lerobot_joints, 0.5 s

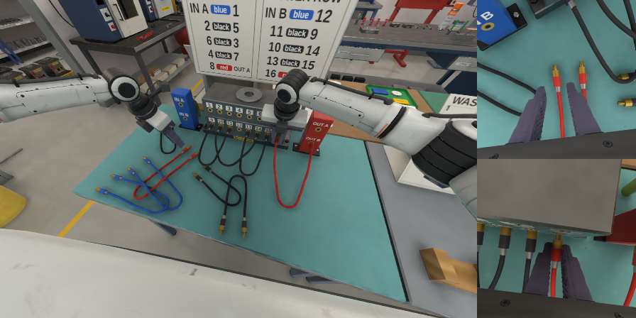R joints 81 13 -86 72 66 -82 66, 599 -57 922, 28 -3 -96, -11 -99 0, 15. L joints 94 62 -104 98 88 -63 9, 524 320 924, 24 -13 -96, -46 -89 0, 33. Torso joints 400. Base. Head 10 52. Camera 144 13 1362, 61 11 -79, 17 -98 0
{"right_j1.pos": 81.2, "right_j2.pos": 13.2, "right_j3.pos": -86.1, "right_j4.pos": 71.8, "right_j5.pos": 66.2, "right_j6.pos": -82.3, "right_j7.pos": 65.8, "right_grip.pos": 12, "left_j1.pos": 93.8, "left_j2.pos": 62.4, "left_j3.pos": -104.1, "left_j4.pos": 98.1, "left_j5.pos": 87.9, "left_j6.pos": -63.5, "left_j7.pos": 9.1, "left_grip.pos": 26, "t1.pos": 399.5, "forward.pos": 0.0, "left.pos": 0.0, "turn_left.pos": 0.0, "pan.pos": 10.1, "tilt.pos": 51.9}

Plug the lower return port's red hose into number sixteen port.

{"right_j1.pos": 81.1, "right_j2.pos": 12.7, "right_j3.pos": -86.0, "right_j4.pos": 70.0, "right_j5.pos": 66.0, "right_j6.pos": -81.6, "right_j7.pos": 64.7, "right_grip.pos": 0, "left_j1.pos": 93.7, "left_j2.pos": 62.3, "left_j3.pos": -104.1, "left_j4.pos": 97.9, "left_j5.pos": 88.0, "left_j6.pos": -63.5, "left_j7.pos": 9.0, "left_grip.pos": 26, "t1.pos": 399.5, "forward.pos": 0.1, "left.pos": 0.0, "turn_left.pos": 0.0, "pan.pos": 10.0, "tilt.pos": 51.8}
